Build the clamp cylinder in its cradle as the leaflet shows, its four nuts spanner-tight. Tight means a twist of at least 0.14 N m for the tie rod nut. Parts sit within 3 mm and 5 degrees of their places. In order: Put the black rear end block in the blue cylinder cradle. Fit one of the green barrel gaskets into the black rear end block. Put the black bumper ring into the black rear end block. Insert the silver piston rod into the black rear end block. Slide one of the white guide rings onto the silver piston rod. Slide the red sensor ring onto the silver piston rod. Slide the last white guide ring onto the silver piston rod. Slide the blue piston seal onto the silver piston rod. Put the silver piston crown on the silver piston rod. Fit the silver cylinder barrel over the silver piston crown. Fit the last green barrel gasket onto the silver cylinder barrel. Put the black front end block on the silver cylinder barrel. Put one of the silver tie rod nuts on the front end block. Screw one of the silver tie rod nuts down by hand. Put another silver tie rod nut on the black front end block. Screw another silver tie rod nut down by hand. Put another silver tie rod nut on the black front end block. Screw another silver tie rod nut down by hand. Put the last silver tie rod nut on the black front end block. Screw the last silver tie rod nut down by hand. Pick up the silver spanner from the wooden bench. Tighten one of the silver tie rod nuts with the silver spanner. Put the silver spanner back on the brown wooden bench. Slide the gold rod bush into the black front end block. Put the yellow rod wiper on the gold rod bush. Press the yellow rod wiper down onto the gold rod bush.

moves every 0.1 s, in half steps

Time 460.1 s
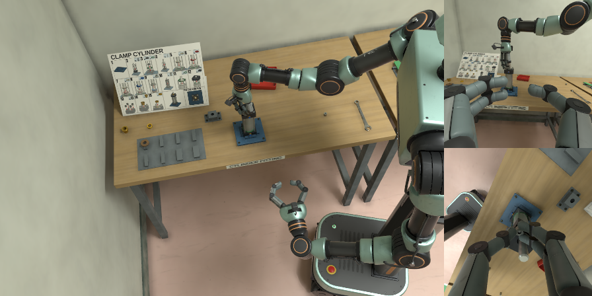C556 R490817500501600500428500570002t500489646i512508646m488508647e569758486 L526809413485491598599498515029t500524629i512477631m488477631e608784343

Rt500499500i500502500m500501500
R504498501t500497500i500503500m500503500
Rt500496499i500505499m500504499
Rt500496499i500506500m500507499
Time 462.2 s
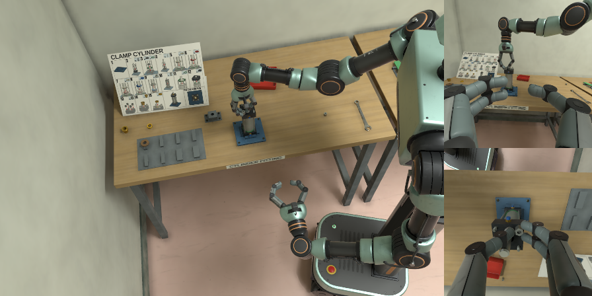C556 R492817501501600500403501475010t500486645i512513647m488513647e569759486 L526809413485491598599498515029t500524629i512477631m488477631e608784343

Rt500505500i500494499m500494499
Rt500501500i500496500m500496500
Rt500503498i500497498m500497498
Rt500507496i500496497m500495497
R504498499t500509496i500494497m500493497
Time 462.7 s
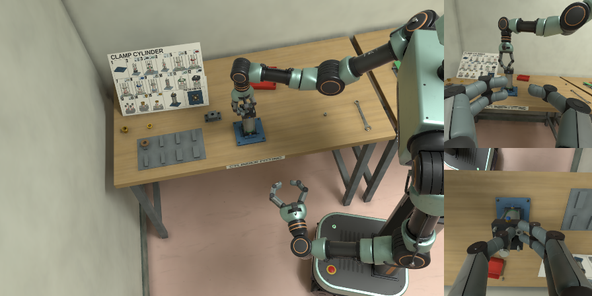C556 R492817501501600500403501475003t500488645i512508646m488508647e569759486 L526809413485491598599498515029t500524629i512477631m488477631e608784343

R504496499501506502500i500495498m500494497
R504494499501518502500
R504494499500528500500m500494497
R503496497500536500500m500493497
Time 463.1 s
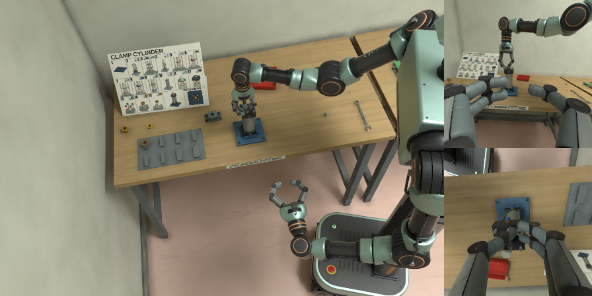C556 R492817501500600500401500486002t500489645i512508646m488509646e570760486 L526809413485491598599498515029t500524629i512477631m488477631e608784343

R503496497500542500500
R501496497500544500500
R502498499500542500500t500506498i500496499m500494498
R502498499500542500500t500505498i500497499m500495498
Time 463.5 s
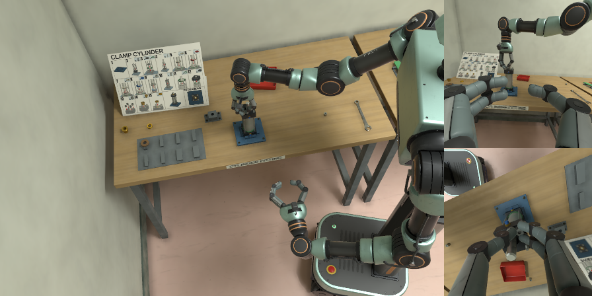C556 R492817500500600500401500516002t500489645i512507646m488508646e569759486 L526809413485491598599498515029t500524629i512477631m488477631e608784343

R502496499500544500500
R502496499500544500500
R502496499501542502500
R501496497501542502500
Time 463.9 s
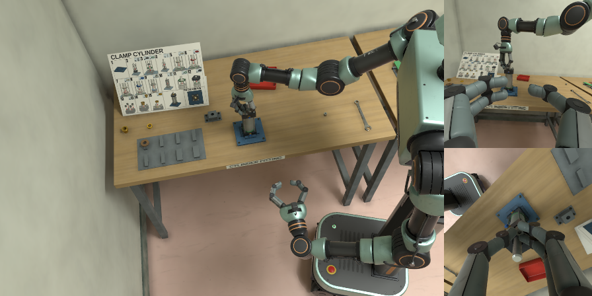C556 R491817500500600500412500547002t500489645i512508646m488508647e569759486 L526809413485491598599498515029t500524629i512477631m488477631e608784343

R501496497500542500500
R502496499500542500500
R502496499500532500500
R502496499500516500500
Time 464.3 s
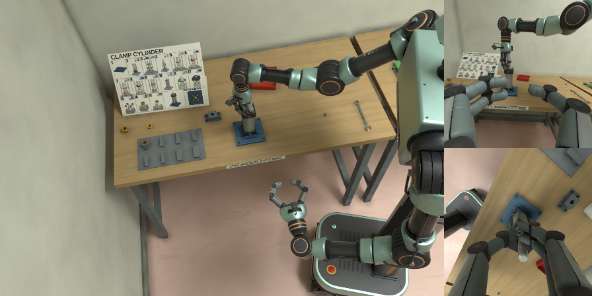C556 R490817500500600500428500570002t500489645i512508646m488508647e569759486 L526809413485491598599498515029t500524629i512477631m488477631e608784343

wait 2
Rt500504498i500498499m500496498
Rt500501500i500499500m500499500
Rt500499500i500501500m500501500
Rt500498500i500502500m500502500
Rt500497500i500504500m500504500
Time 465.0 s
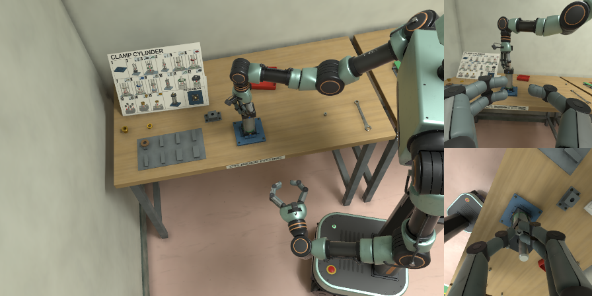C556 R490817500500600500429500571006t500487646i512509647m488510647e569758486 L526809413485491598599498515029t500524629i512477631m488477631e608784343

Rt500496500i500504500m500504500
Rt500497500i500504500m500504500
Rt500499500i500504500
hold
hold
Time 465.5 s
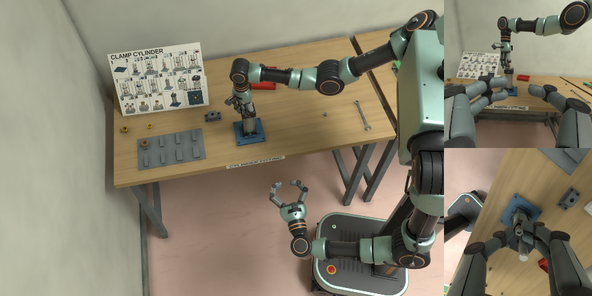C556 R490817500500600500429500571014t500484646i512514647m488514647e569758486 L526809413485491598599498515029t500524629i512477631m488477631e608784343

R504498501500498500500
R504498501500486500500
R504498501500466500500
R503498501500436500500
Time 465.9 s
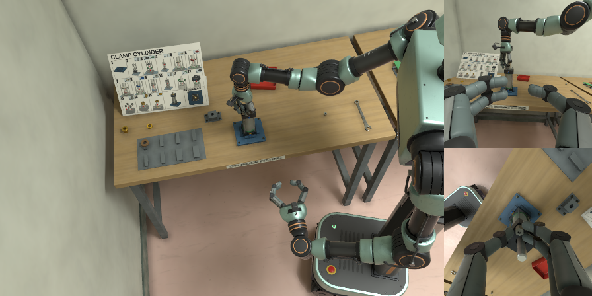C556 R491817500501600500418500557014t500484646i512515647m488515647e569759486 L526809413485491598599498515029t500524629i512477631m488477631e608784343

R503498501500410500500
R503498501498398501500
R504498501498398501500
R503496503500422500500
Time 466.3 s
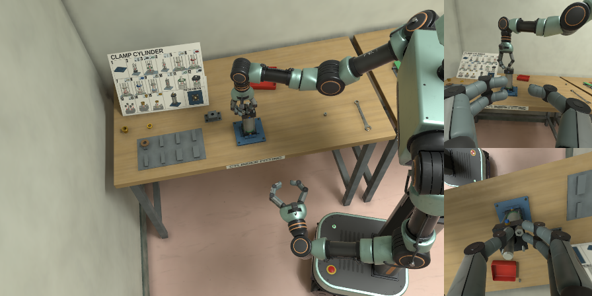C556 R492817500500600500400500491014t500484646i512515647m488515647e569759486 L526809413485491598599498515029t500524629i512477631m488477631e608784343

R503496501500450500500
R503498501500474500500
hold
hold
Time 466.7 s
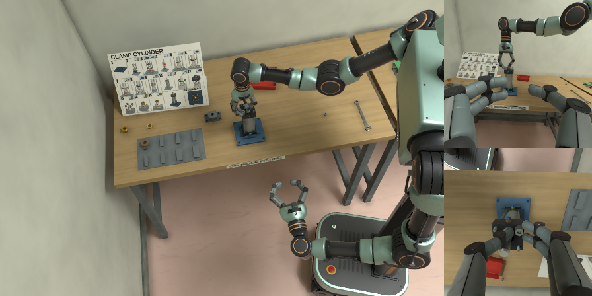C556 R492817501501600500403501474014t500484646i512515647m488515647e569759486 L526809413485491598599498515029t500524629i512477631m488477631e608784343

Rt500504500i500496500m500495500
Rt500505500i500495500
R502496499t500505500i500495500m500494500
Rt500505500i500495500m500494500
